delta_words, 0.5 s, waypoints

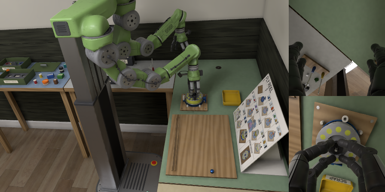R 185 960 1338, 0 99 -11, -7 11 99, 5, tips 18 -12 146, 18 9 146, -18 10 146, -18 -10 145. L 147 863 1670, 0 100 0, 54 0 -84, 126, tips 18 74 147, 18 -74 147, -18 -74 147, -18 74 147. Base. Camera 1041, -7 58 81, 99 12 0

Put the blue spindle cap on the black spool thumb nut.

R up 14 tipaway 0 open 6t500498500i500505501m500503501r500496501 L left 1 B501500499
